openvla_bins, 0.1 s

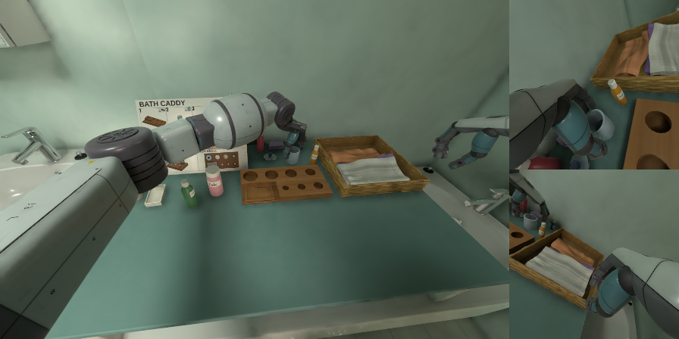R 589 -34 553, -1 72 69, -10 -69 72, 26, tips 22 35 153, 30 81 154, 6 82 155. L 169 -87 805, 0 75 66, -63 51 -58, 80, tips 21 -7 153, 30 -108 155, 6 -108 154. Base. Head -6 41. Camera 528, 0 -75 -66

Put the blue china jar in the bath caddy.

128 128 128 128 128 128 57 128 128 128 128 128 128 128 128 128 128 129 129 128 129 129 172 128 128 128 128 128 128 128 128 128 128 128 128 128 128
